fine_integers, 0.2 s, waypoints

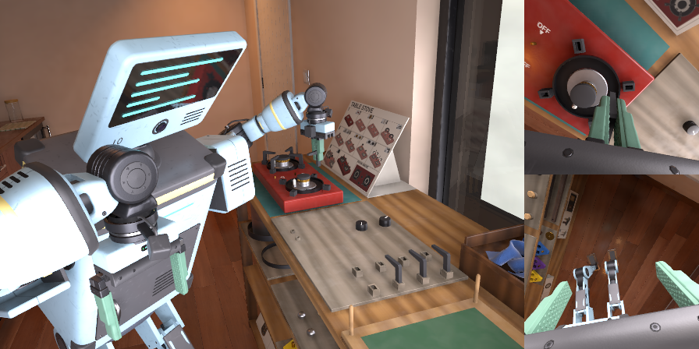R 352 -175 1110, 0 0 -100, 0 -100 0, 110. L 115 683 1061, 0 0 -100, 98 -17 0, 8. Base. Camera 818 -445 1479, -61 72 -33, 78 62 -8
35182,-17507,110952,-31412,-4,-3,11000,11508,68288,106103,-24063,-20172,-39,757,0,0,0

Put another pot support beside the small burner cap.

35161,-17507,110985,-31415,-3,-10,11000,8306,71603,106003,-22309,-22094,-36,0,4,-3,0
